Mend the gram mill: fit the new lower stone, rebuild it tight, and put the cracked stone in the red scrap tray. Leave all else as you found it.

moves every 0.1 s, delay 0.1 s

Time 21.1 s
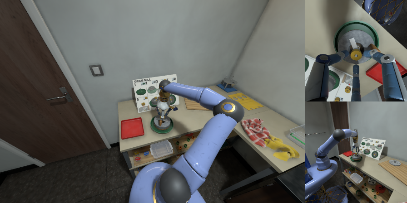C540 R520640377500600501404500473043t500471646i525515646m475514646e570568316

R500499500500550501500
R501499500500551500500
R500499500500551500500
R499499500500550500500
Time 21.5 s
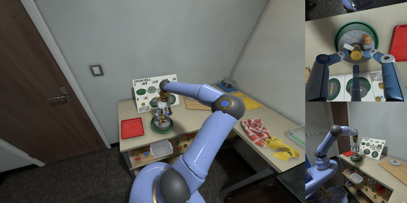C540 R519640376500600501412500548043t500471646i525515646m474514646e564561313

R500500500500551500500
R500500500500551500500
R500500499500550500500
R500499500500551500500
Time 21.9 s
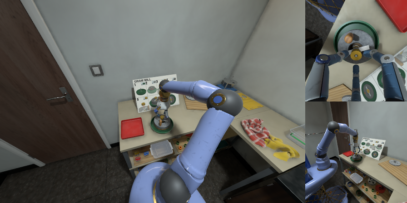C540 R517640377501600500470500595043t500471646i525515646m474514646e557554311

R500499500500550500500
R500500500500550500500
R500500500501551500500
R500499500501551500500
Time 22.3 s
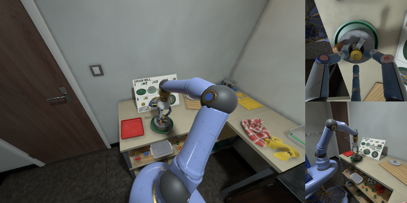C540 R516640378501600499536500593043t500471646i525515646m474514646e549549309

R500499499500551500500
R501500500500551500500
R500500500500550500500e497498499
R500500500500548500500e501500500
